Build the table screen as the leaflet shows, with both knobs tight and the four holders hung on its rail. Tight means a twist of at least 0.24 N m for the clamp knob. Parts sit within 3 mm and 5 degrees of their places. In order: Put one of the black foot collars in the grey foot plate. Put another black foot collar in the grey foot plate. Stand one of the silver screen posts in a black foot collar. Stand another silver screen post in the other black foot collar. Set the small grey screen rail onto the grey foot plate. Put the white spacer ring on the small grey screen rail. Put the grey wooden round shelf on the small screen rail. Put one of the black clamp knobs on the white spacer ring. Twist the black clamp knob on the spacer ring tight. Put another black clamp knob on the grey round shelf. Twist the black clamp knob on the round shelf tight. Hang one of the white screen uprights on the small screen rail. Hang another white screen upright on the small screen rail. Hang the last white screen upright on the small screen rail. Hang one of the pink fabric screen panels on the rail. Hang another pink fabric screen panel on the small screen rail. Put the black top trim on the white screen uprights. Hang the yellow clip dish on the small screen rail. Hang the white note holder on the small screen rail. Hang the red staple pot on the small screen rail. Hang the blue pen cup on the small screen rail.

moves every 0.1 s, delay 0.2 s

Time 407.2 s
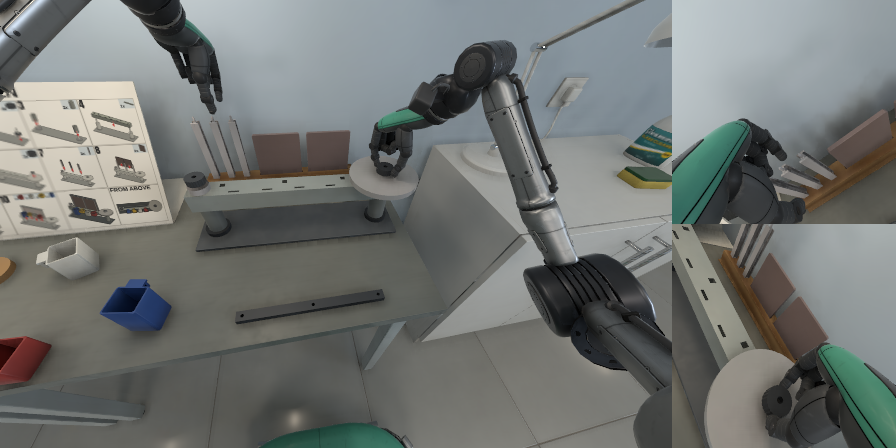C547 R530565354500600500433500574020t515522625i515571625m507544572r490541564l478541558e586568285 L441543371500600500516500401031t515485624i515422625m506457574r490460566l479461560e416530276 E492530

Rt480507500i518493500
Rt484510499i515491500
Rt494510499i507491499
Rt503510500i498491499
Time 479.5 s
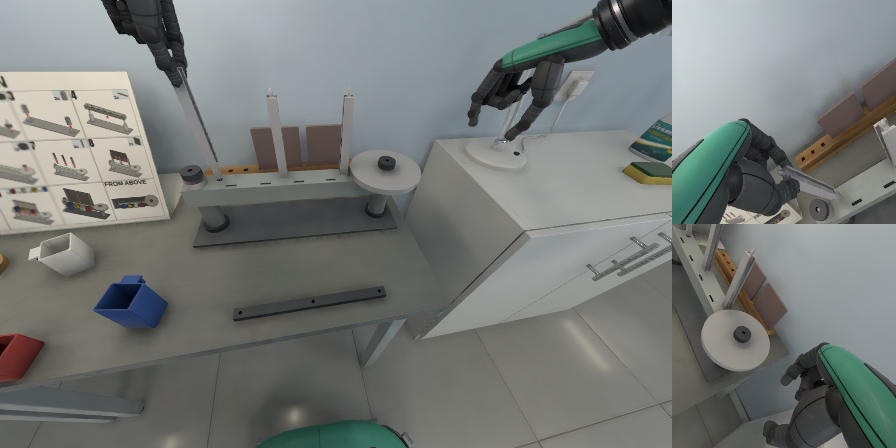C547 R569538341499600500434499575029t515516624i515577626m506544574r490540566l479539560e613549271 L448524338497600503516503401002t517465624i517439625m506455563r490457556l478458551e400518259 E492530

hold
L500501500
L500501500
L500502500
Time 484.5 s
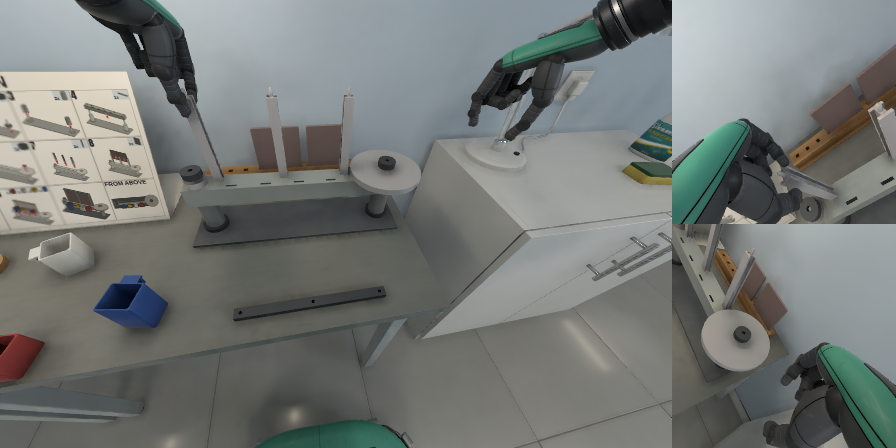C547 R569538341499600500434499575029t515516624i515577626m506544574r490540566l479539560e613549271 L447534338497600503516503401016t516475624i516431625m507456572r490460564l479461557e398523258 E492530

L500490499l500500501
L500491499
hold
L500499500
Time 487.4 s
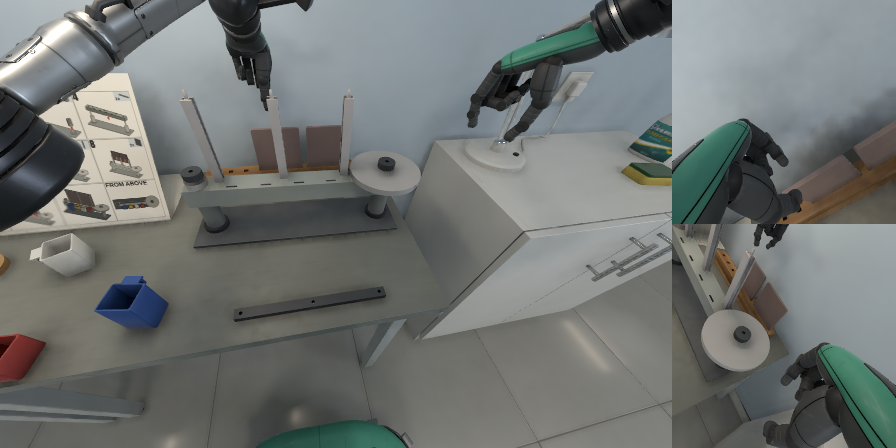C547 R568535341499600501434499575029t515516624i515577626m506544574r490540566l479539560e611545271 L465545382500600500518500402017t515476624i515430625m507456574r490460566l479461560e439517281 E492530

L501517502
L500508501
L500503500
hold
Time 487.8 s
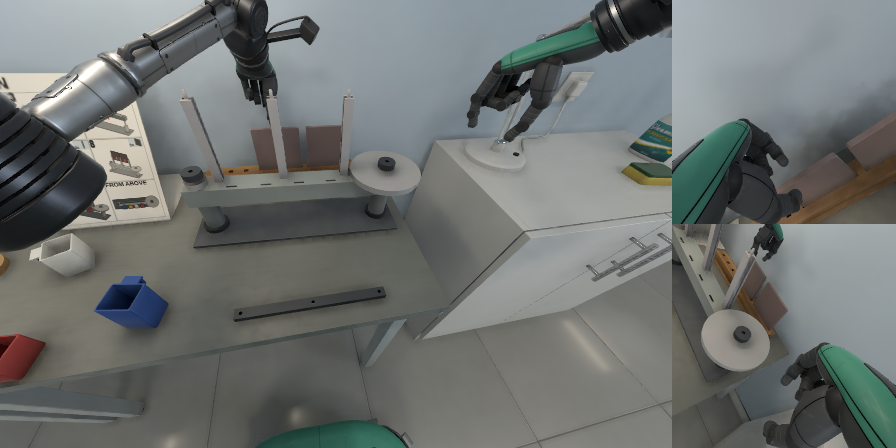C547 R568535341499600500434499575029t515516624i515577626m506544574r490540566l479539560e611545271 L466554384500600500518500402017t515476624i515430625m507456574r490460566l479461560e440522282 E492530

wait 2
L500501499
L500503500
L500505500
L501506500
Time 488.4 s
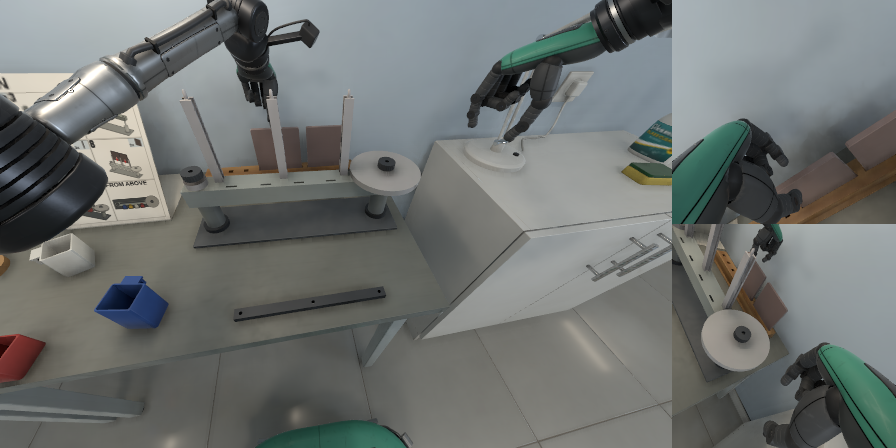C547 R568535341499600500434499575029t515516624i515577626m506544574r490540566l479539560e611545271 L466554384500600500518500402017t515476624i515430625m507456574r490460566l479461560e440523282 E492530

L501506499
L500506499
L500505500
L500505500
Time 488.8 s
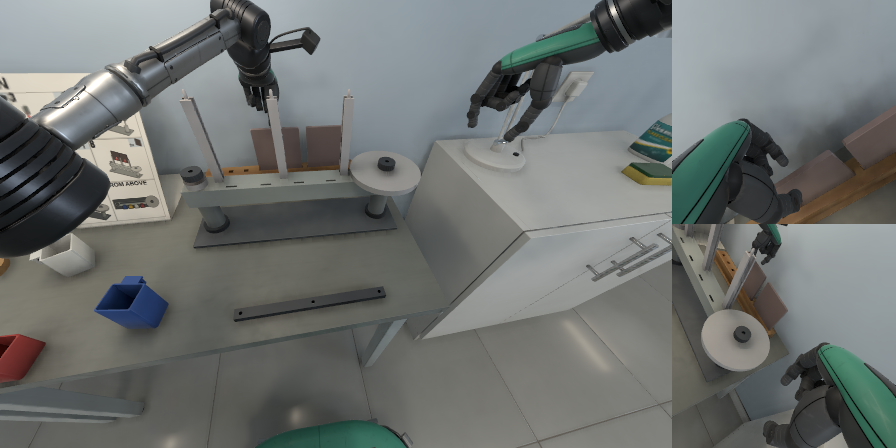C547 R568535341499600500434499575029t515516624i515577626m506544574r490540566l479539560e611545271 L466557384500600500518500402017t515476624i515430625m507456574r490460566l479461560e439524282 E492530

L501505500
L500506499
L500506499e497500500
L500506500e498499500
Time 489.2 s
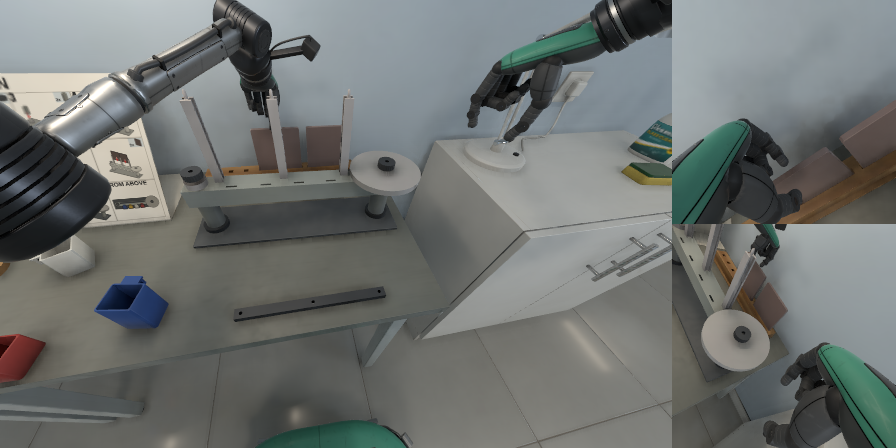C547 R568535341499600500434499575029t515516624i515577626m506544574r490540566l479539560e611545271 L466559384500600500518500402017t515476624i515430625m507456574r490460566l479461560e439525282 E492530

L500504500
L501503500
L500501500
hold
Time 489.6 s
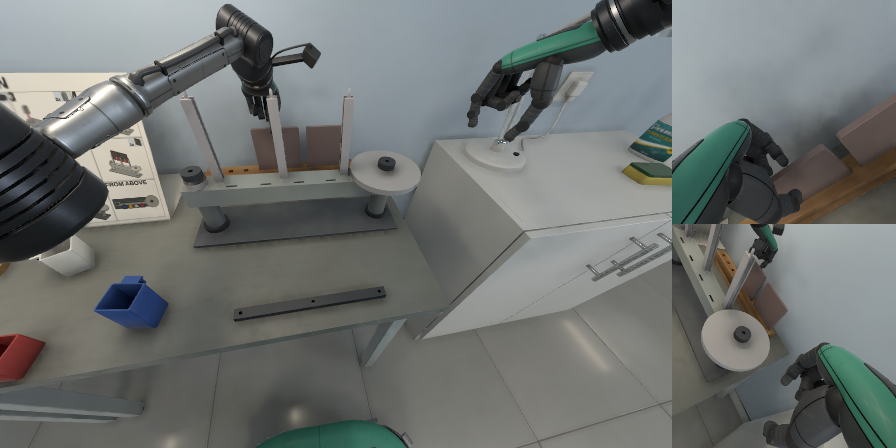C547 R568535341499600500434499575029t515516624i515577626m506544574r490540566l479539560e611545271 L466562384500600500518500402017t515476624i515430625m507456574r490460566l479461560e438525282 E492530

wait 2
Lt500496500i500503500
Li500504500
Lt500496500
Lt500496500i500504500
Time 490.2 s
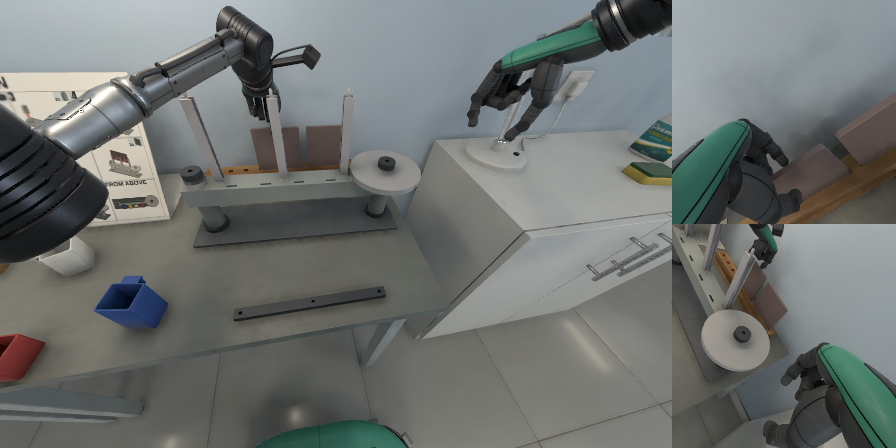C547 R568535341499600500434499575029t515516624i515577626m506544574r490540566l479539560e611545271 L466562384500600500518500402016t515475624i515431625m507456574r490460566l479461560e438526282 E492530

Li500504500
Lt499497500i500504500
Lt499497500i500504500
Lt500496500i501504500
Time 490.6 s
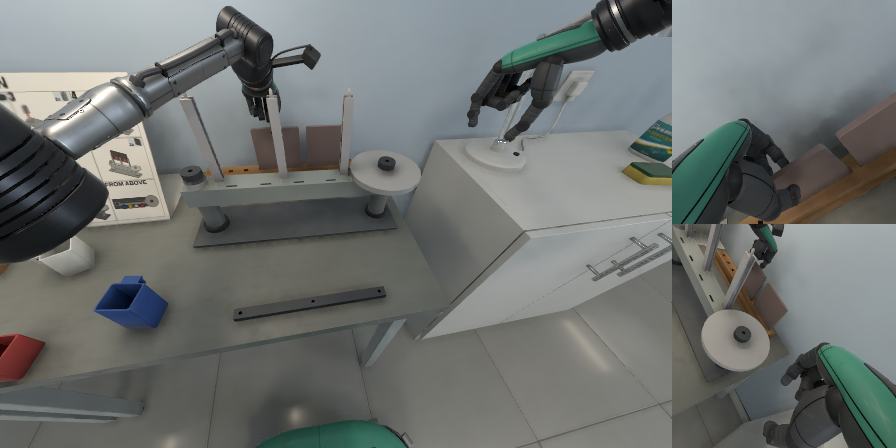C547 R568535341499600500434499575029t515516624i515577626m506544574r490540566l479539560e611545271 L466562384500600500518500402008t515470624i515436625m507456574r490460566l479461560e438526282 E492530

Lt500496500i500504500
Lt500496500i500504500
Lt500496500i500504500
Lt500496500i501505500
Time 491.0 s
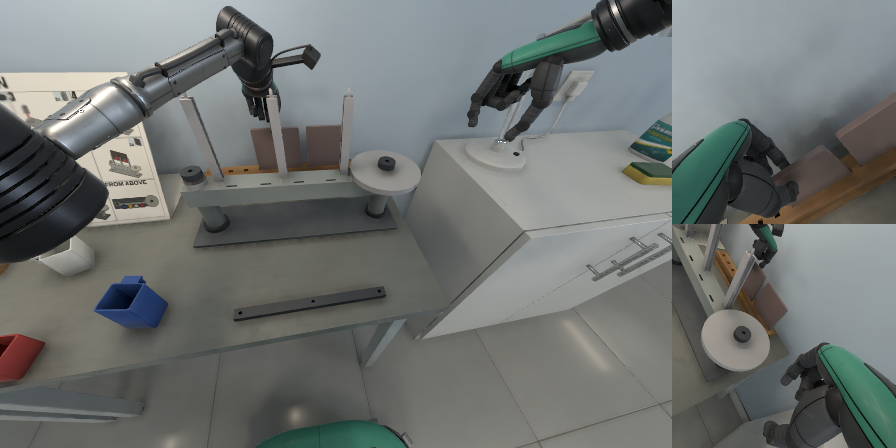C547 R568535341499600500434499575029t515516624i515577626m506544574r490540566l479539560e611545271 L466562384500600500518500402003t515466624i516440625m507456574r490460566l479461560e438526282 E492530

Lt500498499i500502499
Lt501491496i502510496m500500499r500500498l500500498
Lt502483493i503517492m500500497r500500497
Lt502480492i503519492l501500497
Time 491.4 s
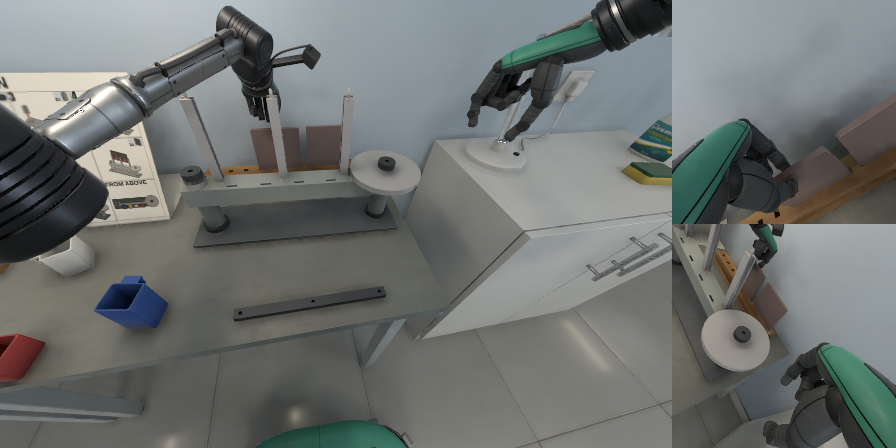C547 R568535341499600500434499575029t515516624i515577626m506544574r490540566l479539560e611545271 L466562384500600500518500402000t515463625i516443626m507456574r490460566l479461560e438526282 E492530

Lm500500497r500500497
Lm500500497r500500497l501499497
Lm500500497
Lm500500497r500499497l500500498
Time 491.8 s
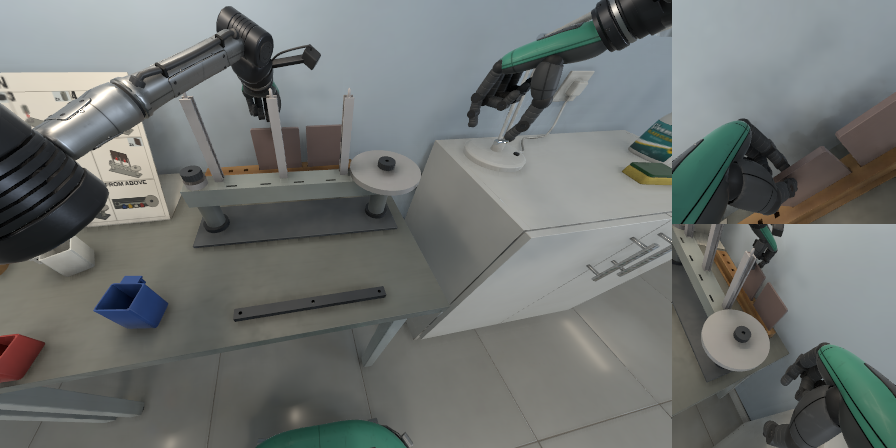C547 R569538341499600500434499575029t515516624i515577626m506544574r490540566l479539560e613549271 L467566383500600500519500402000t515462624i516445625m507456571r490460563l479461557e440529280 E492530

Lm500500497l500500498
L500498500
L500497500m500500497r500499497l500499498
L501495499
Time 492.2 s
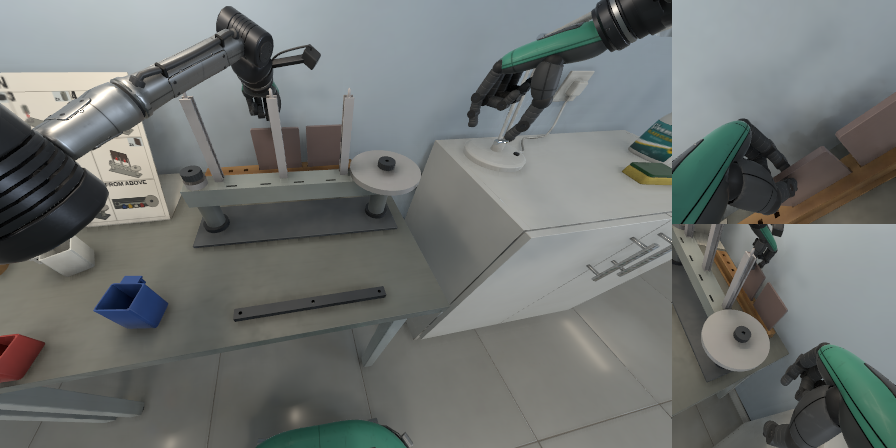C547 R568535341499600500434499575029t515516624i515577626m506544574r490540566l479539560e611545271 L466562384500600500518500402000t515462624i516445625m507456566r490459559l479460553e438526282 E492530

L501494499
L501493500m500499498r500499499l500499499
L500493500
L500492499
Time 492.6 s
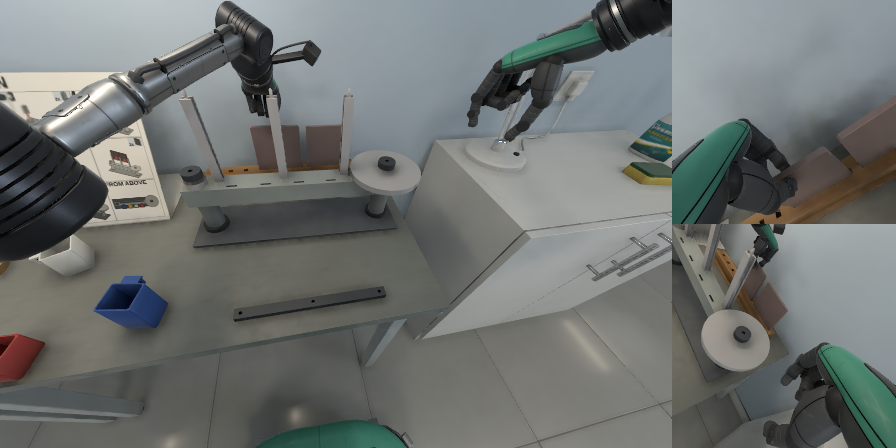C547 R568535341499600500434499575029t515516624i515577626m506544574r490540566l479539560e611545271 L467560384500600500518500402000t515462624i516445625m507456564r490458557l479459552e438525282 E492530

L500492499
L500493499
L500494499
L500493499
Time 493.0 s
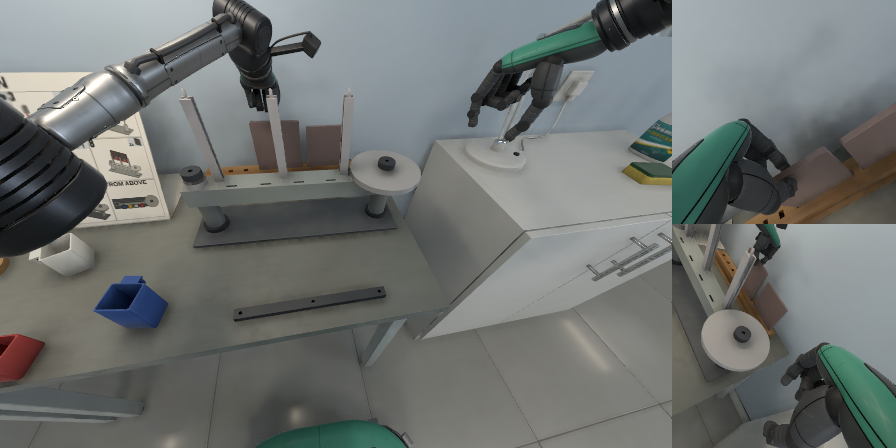C547 R568535341499600500434499575029t515516624i515577626m506544574r490540566l479539560e611545271 L467557384500600500518500402000t515462624i516445625m507455563r490457556l478459551e439524282 E492530

L500493500
L500493500
L500493500
L501492499
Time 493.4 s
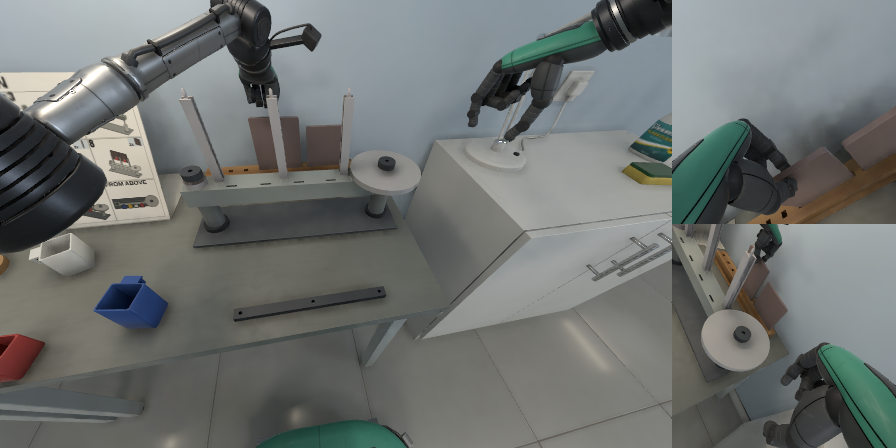C547 R568535341499600500434499575029t515516624i515577626m506544574r490540566l479539560e611545271 L467555384500600500518500402000t515462624i516445625m507455563r490457556l478459551e440522282 E492530

L501493499
L500493500
L499493500
L500493500
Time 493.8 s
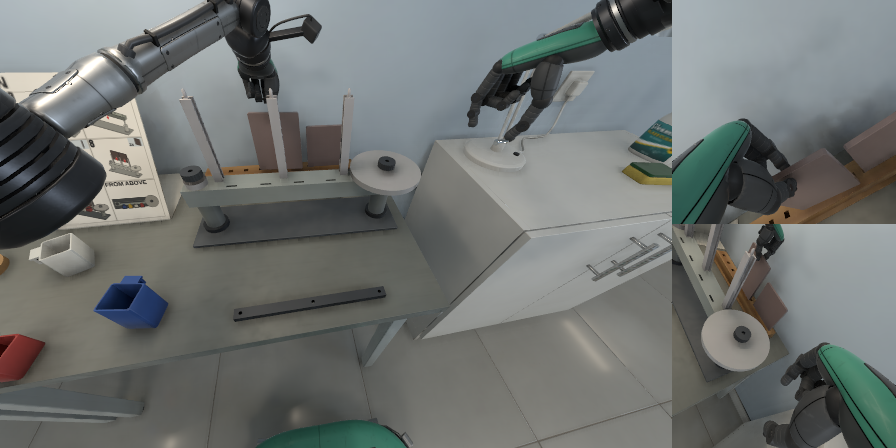C547 R568535341499600500434499575029t515516624i515577626m506544574r490540566l479539560e611545271 L467553384500600500518500402000t515462623i516445625m507455563r490457556l478459551e440521282 E492530

L500493500
L500493500
L500494499
L500496499
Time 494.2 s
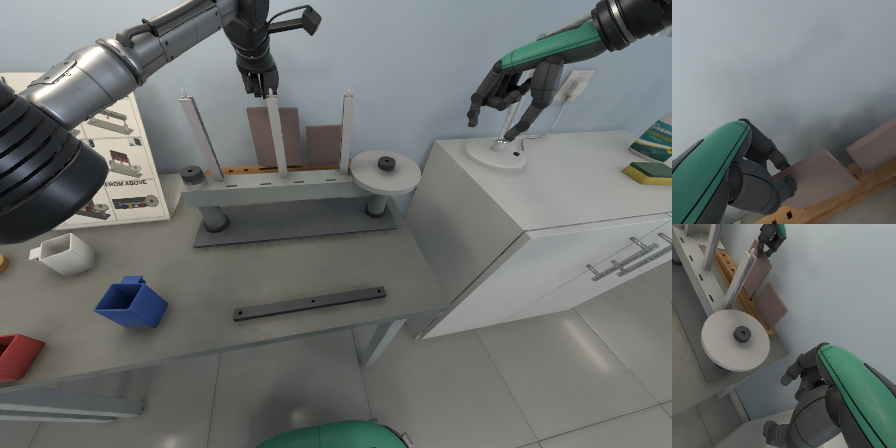C547 R568535341499600500434499575029t515516624i515577626m506544574r490540566l479539560e611545271 L467550384500600500518500402000t515462623i516445625m507455563r490457556l478459551e442520282 E492530

hold
hold
L500495499t504481493i503519492
L499489498500499500500
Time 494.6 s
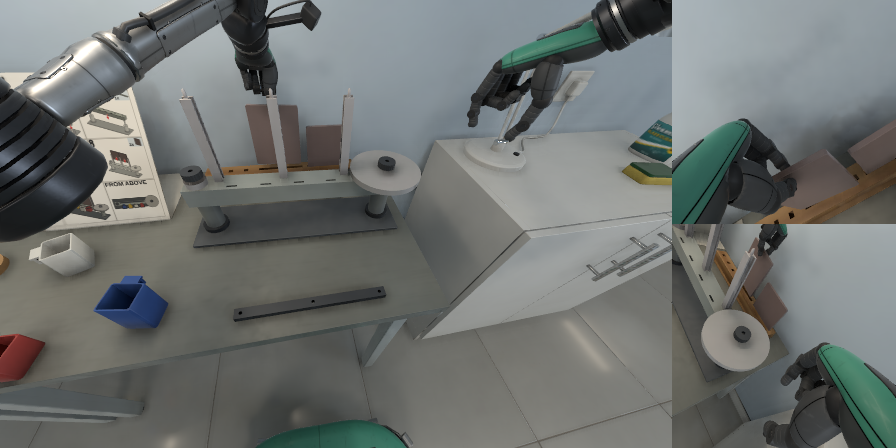C547 R568535341499600500434499575029t515516624i515577626m506544574r490540566l479539560e611545271 L467549384500600500518500402000t515462623i516444625m507455563r490457556l478459551e442519282 E492530

L499482496
L500477495t504483493i497519490
L499473494
L499472493500499500500t508484493i497519490
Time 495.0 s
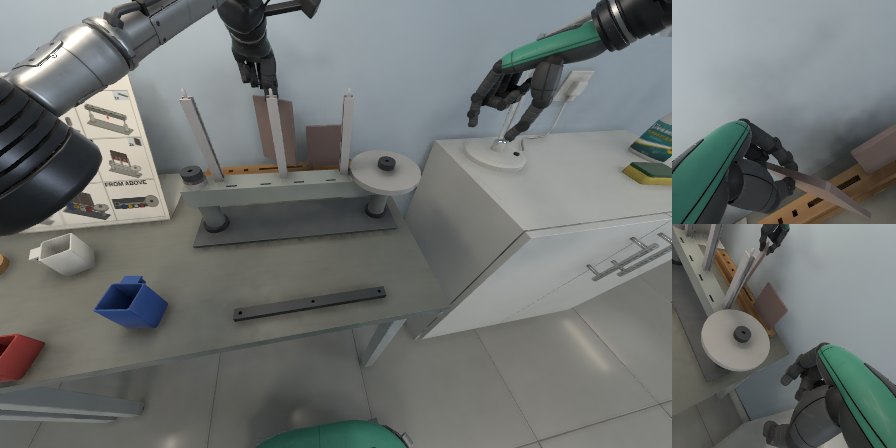C547 R568535341499600500434499575029t515516624i515577626m506544574r490540566l479539560e611545271 L467544383500600500519500402000t513459623i524446625m507455563r490457556l478459551e443517282 E492530

L498471492
L498472492500499500500t510482493i500518492
L498472490
L499473488501499500500
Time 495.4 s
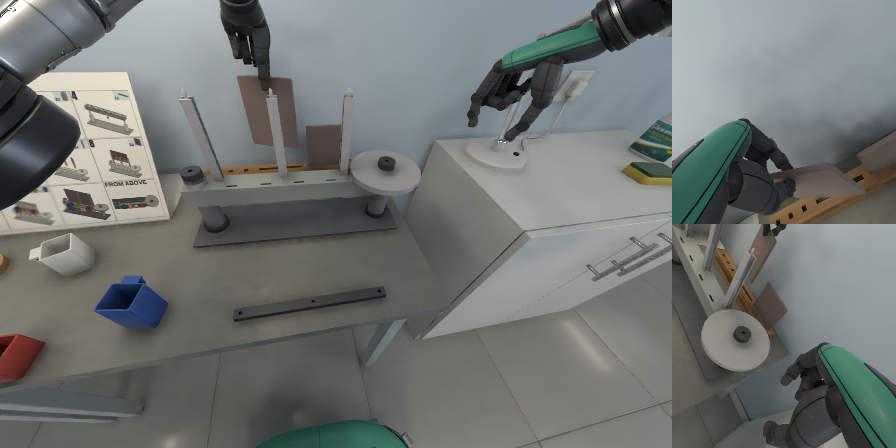C547 R568535341499600500434499575029t515516624i515577626m506544574r490540566l479539560e611545271 L466534381500600500520500402000t513462623i518445625m507455563r490457556l478459551e443512281 E492530

L498473487i495520490
L497474486501499500500t507482492i494520489
L496475485e488488495
L496476484501499500500t510482492i500519491e487488495
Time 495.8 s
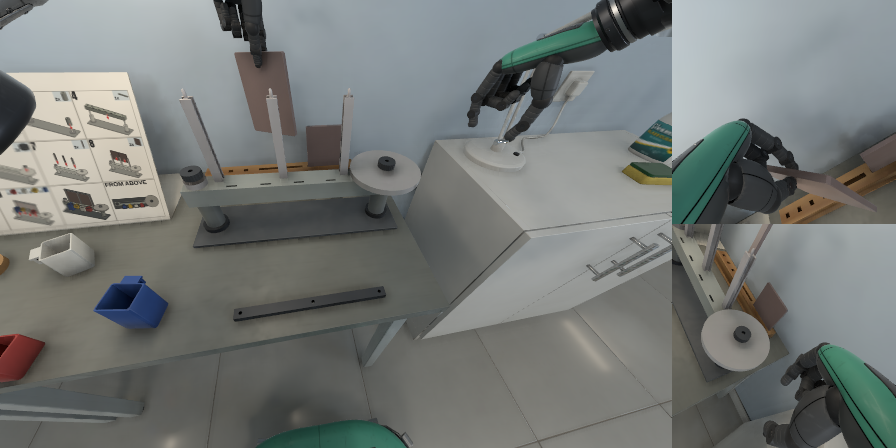C547 R568535341499600500434499575029t515516624i515577626m506544574r490540566l479539560e611545271 L465522376500600502521502402000t515460623i522445625m507455563r490457556l478459551e440508279 E492530

L496476483i501517492e488489495
L497475482501499500500t506479492i503515494
L497477482t501480492
L498475483500499500500
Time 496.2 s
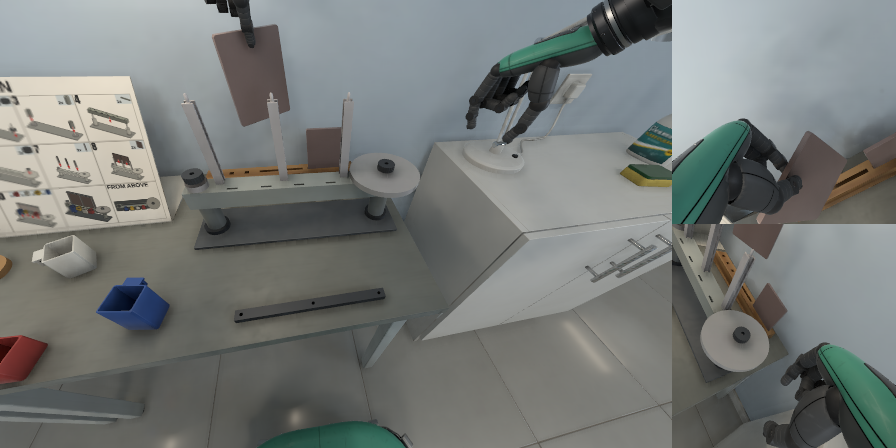C547 R568535341499600501434499575029t515516624i515577626m506544574r490540566l479539560e611546271 L464513370500600503523503403000t523462624i516446624m507455563r490457556l478459551e435504277 E492530

L498474484t498483493i504518492
L498473483500500500500t497482493i503519492
L498471483i500521490
L498472483t502481492i493523488
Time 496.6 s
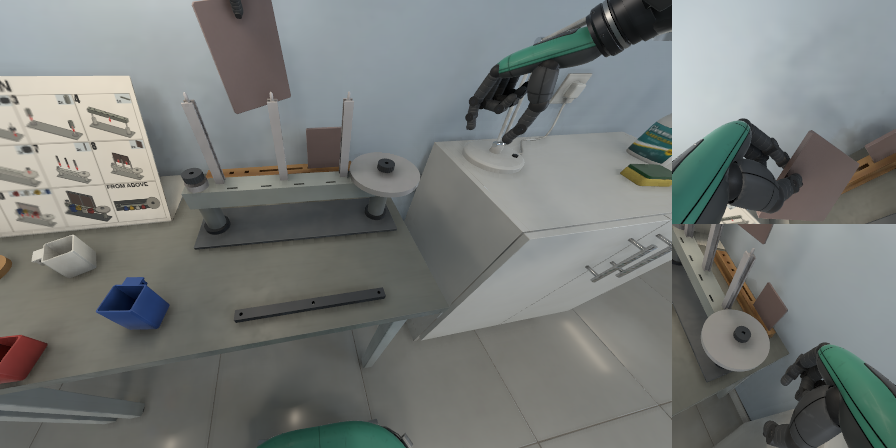C547 R568536341499600500434499575029t515516624i515577626m506544574r490540566l479539560e611546271 L463503363500600504524504403000t522461624i525444626m507455563r490457556l478459551e432501275 E492530

L499477482
L500482480t513484493i500518491
L499489477t514481492i502515493e485496493
L498495476e481499493
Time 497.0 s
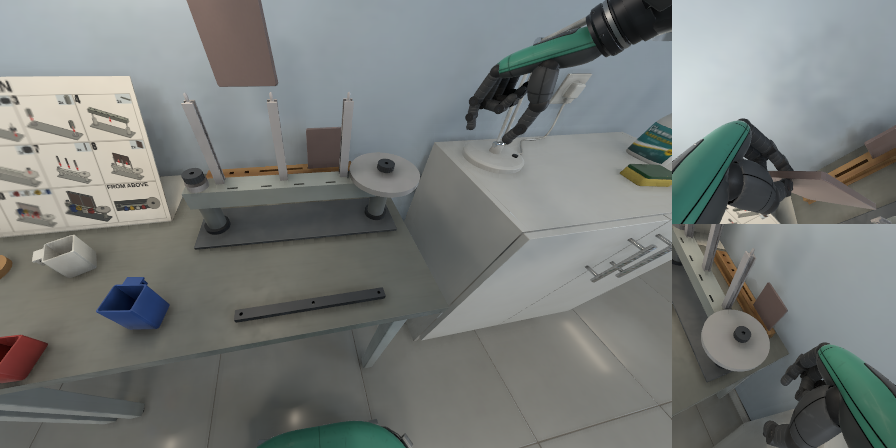C547 R567539344499600500433499575029t515516624i515577626m506544574r490540566l479539560e612550274 L462497358500600504525504403000t511460623i517448624m507455563r490457556l479459551e432500274 E492530

L499499476e481502494
L500500477t504481492e484503495
L501500481t499482493
L501501487t496484494i503517493
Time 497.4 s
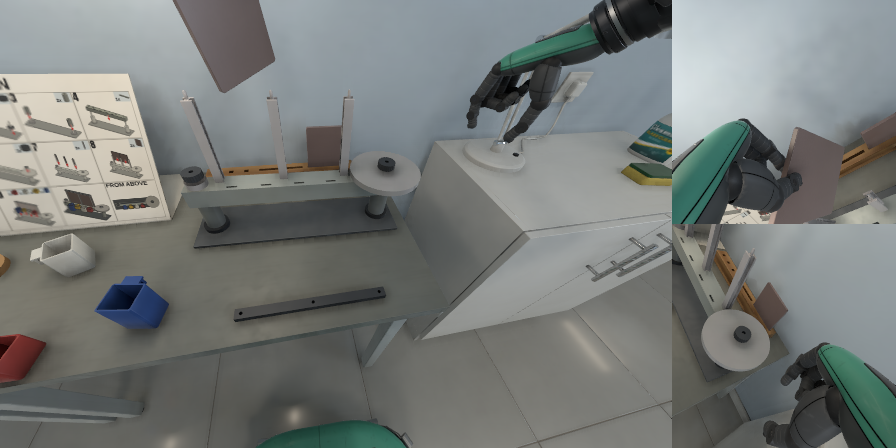C547 R568535341499600500434499575029t515516624i515577626m506544574r490540566l479539560e611546271 L462490346500600504523504403000t524459623i516446624m507455563r490457556l479459551e424495270 E492530

L501499493
L500500497t495484494i503518492
hold
Lt495483493i502520491
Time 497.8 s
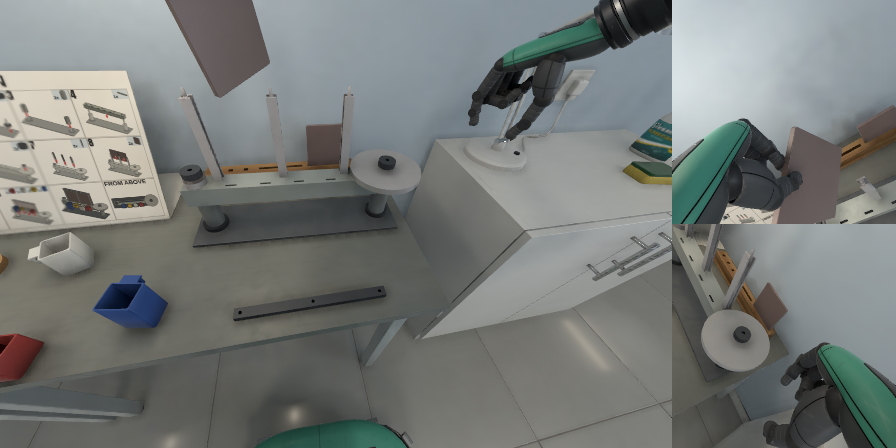C547 R569538340499600500434499575029t515516624i515577626m506544574r490540566l479539560e613549271 L463493340500600504525504403000t524459623i517446625m507455563r490457556l479459551e422499267 E492530

Lt499482492i497521489
L500499500500502501500t506482493i499521490
L501499500500503501500t508481492i503519491
L501498500500505502500
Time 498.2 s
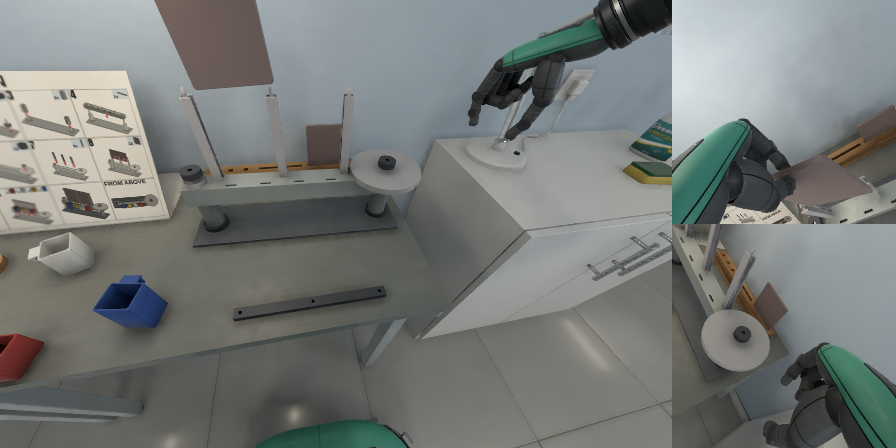C547 R569538341499600500434499575029t515516624i515577626m506544574r490540566l479539560e613549271 L463494340500600504524504403000t514460624i517446625m507455563r490457556l479459551e422499267 E492530

L500498500499507503500
L500498500499509503500
L500499500499509503500
L500499500500509503500
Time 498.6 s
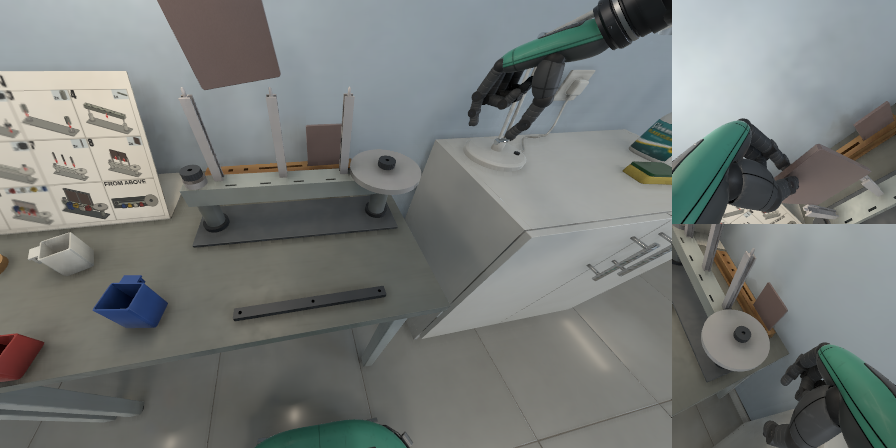C547 R569538341499600500434499575029t515516624i515577626m506544574r490540566l479539560e613549271 L463493340497600503518504402000t518461624i518446625m507455563r490457556l479459551e423499267 E492530

L500498501500510503500
L500498501500510503500
L499499500499509503500
L499499500499509503500
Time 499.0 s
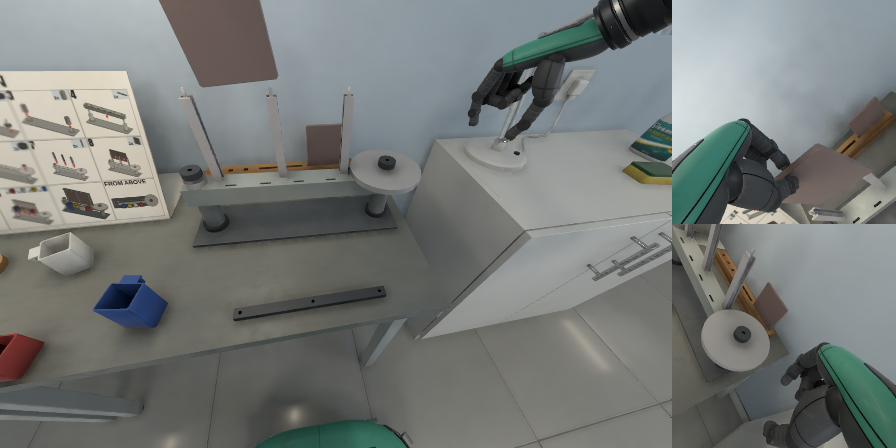C547 R569538341499600500434499575029t515516624i515577626m506544574r490540566l479539560e613549271 L463493341493600503504504400000t518461624i519446625m507455563r490457556l479459551e422499267 E492530

L500498500499509503500
L501498501500509503500
L500498500500510503500
L500499500499510503500
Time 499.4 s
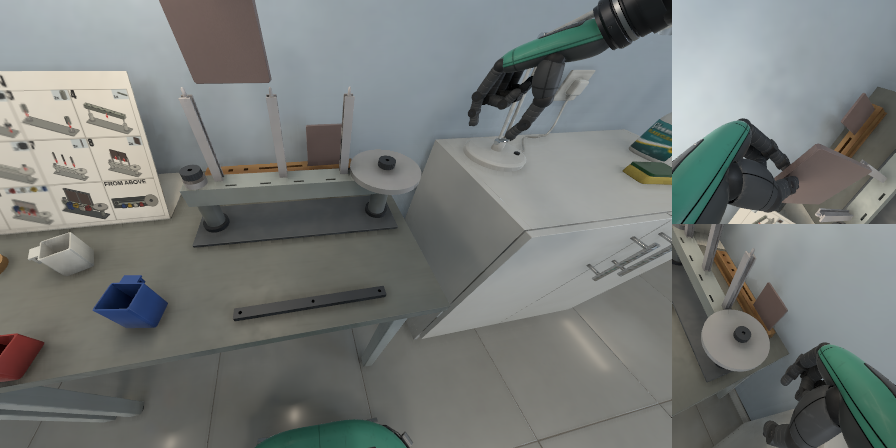C547 R569538341499600500434499575029t515516624i515577626m506544574r490540566l479539560e613549271 L463492341488599503489502401000t518461624i519446625m507455563r490457556l479459551e423499267 E492530

L499498500499509503500
L500498500499509503500
L500498500500509503500
L500498500500509503500
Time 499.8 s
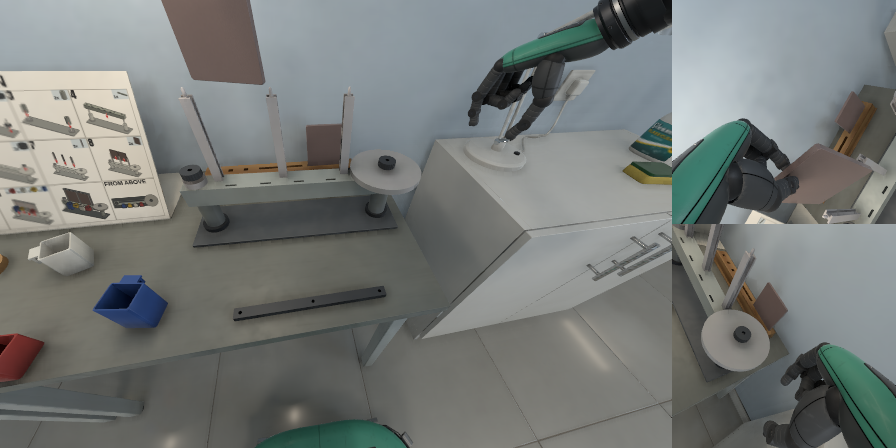C547 R569538341499600500434499575029t515516624i515577626m506544574r490540566l479539560e613549271 L463492341485599504477500403000t518461624i519446625m507455563r490457556l479459551e423499267 E492530

L500499500499507503500
L500499500499505502500
L500499500500504502500
hold
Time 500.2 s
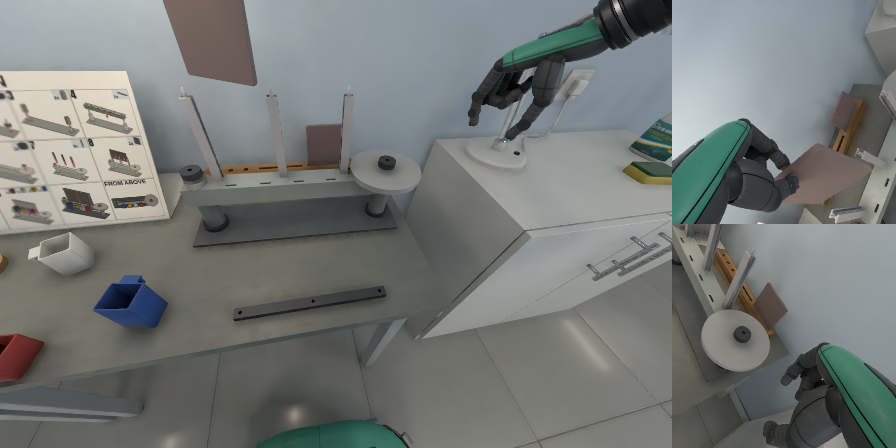C547 R569538341499600500434499575029t515516624i515577626m506544574r490540566l479539560e613549271 L463492342481598505465498406000t518461624i519446625m507455563r490457556l479459551e424499268 E492530

L500500499
hold
hold
L500499500500499500500t503482493i501517492
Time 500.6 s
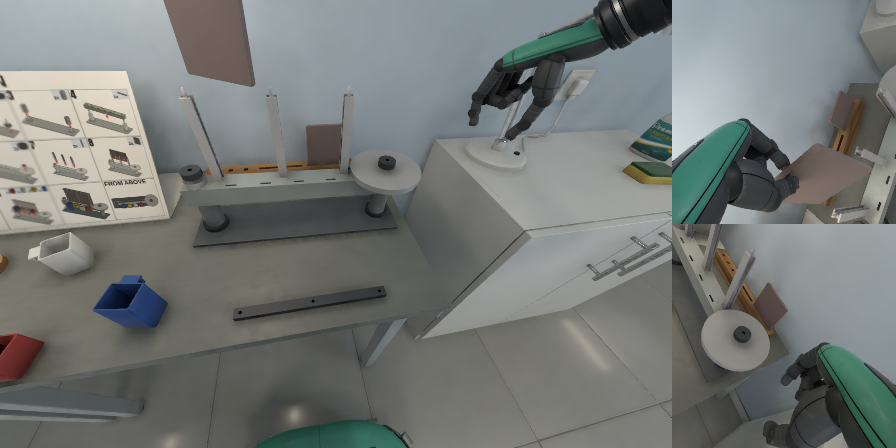C547 R569538341499600500434499575029t515516624i515577626m506544574r490540566l479539560e613549271 L463492342480598506462497407000t518461624i519446625m507455563r490457556l479459551e424499268 E492530

L500499499500497500500t503484494i501515493
L500499499500495500500t503486495i500514494
L500499499501493500500t503487495i499513494e499496497
L501499499501492500500t503488495i500512495
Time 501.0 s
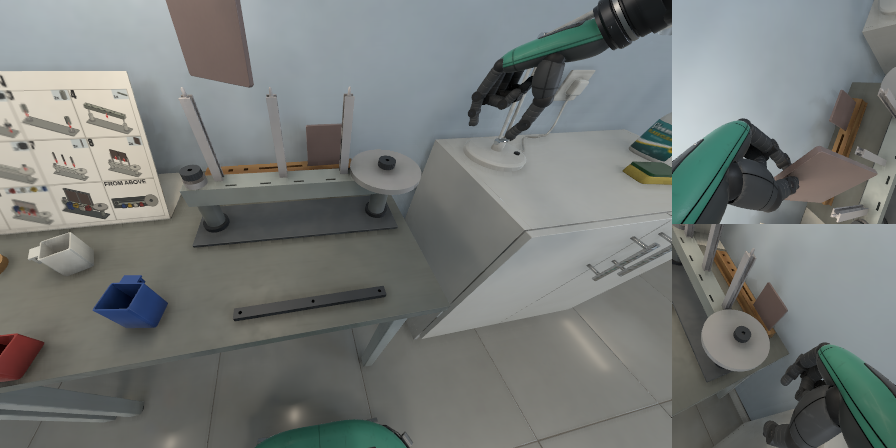C547 R569538341499600500434499575029t515516624i515577626m506544574r490540566l479539560e613549271 L463492342480598505465497406000t518461624i519446625m507455563r490457556l479459551e424499268 E492530

L500499499501492500500t502488496i500510496
L501499500501492500500t501489496
L500499500501492500500
L501500499501492500500t500489496i501509496
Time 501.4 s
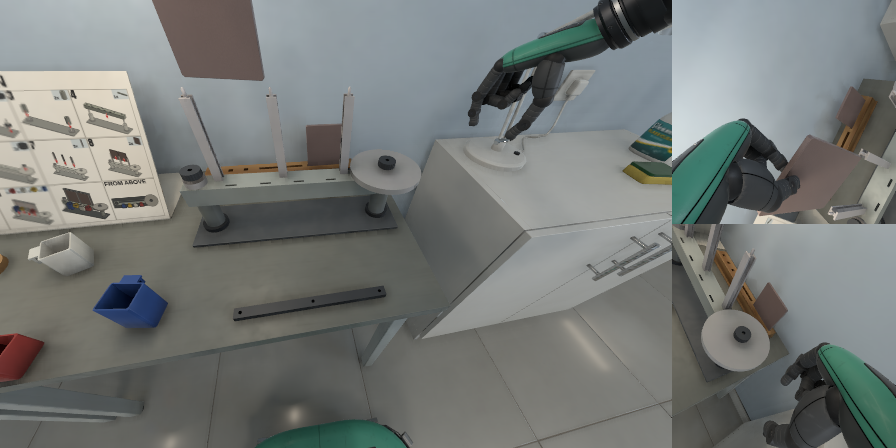C547 R569538341499600500434499575029t515516624i515577626m506544574r490540566l479539560e613549271 L463491342479598504475499403000t519461624i516446625m507455563r490457556l479459551e424497267 E492530

L501500498501492500500
L501499499501491500500
L500499499501491500500t500490497
L500500499501492500500i502510497
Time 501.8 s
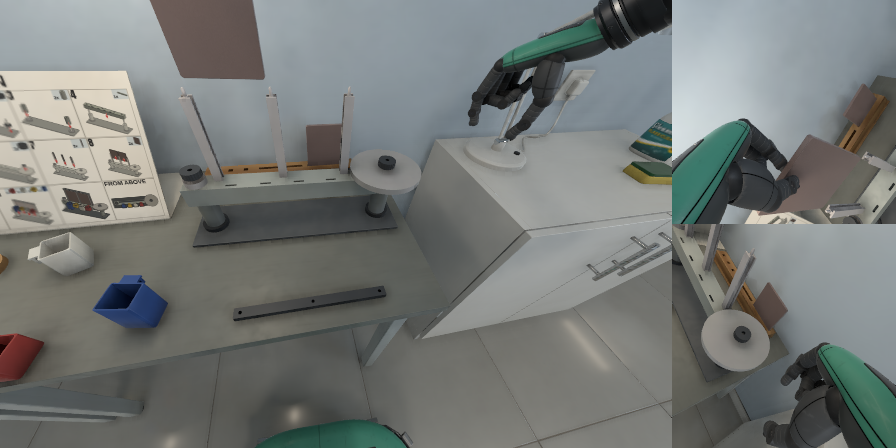C547 R569538341499600500434499575029t515516624i515577626m506544574r490540566l479539560e613549271 L463492341479598503485500401000t519461624i516445625m507455563r490457556l479459551e425497267 E492530

L500500499501492500500
L500499499501492500500
L500499499501492501500
L500499499501492501500t499491497i501511496
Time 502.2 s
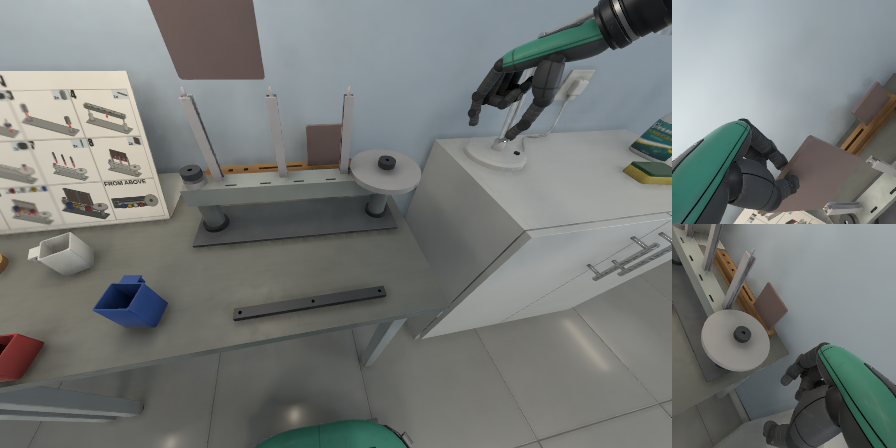C547 R569538341499600500434499575029t515516624i515577626m506544574r490540566l479539560e613549271 L463492341479598502499501400000t518460624i517445625m507455563r490457556l479459551e426496267 E492530

L501499499501492500500
L501499499501492500500
L500500499500493500500
L500500500500495500500
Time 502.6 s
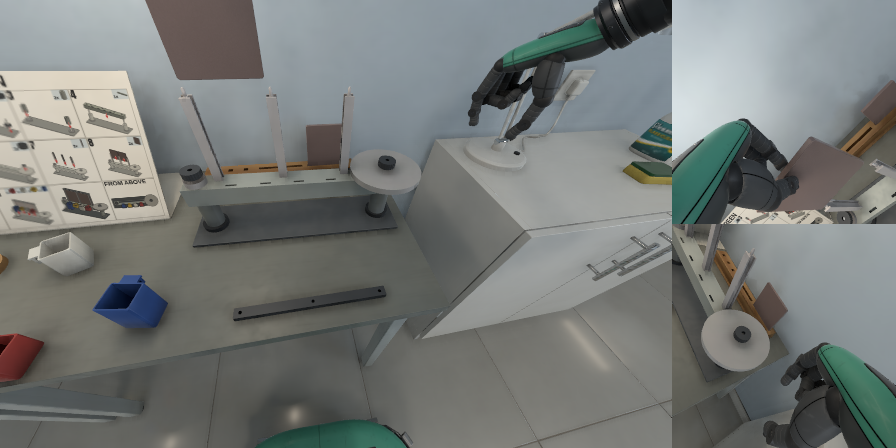C547 R569538341499600500434499575029t515516624i515577626m506544574r490540566l479539560e613549271 L463491341478598501510503401000t517461624i516445625m507455563r490457556l479459551e428495267 E492530

L500500500500496500500
hold
L500499499
hold
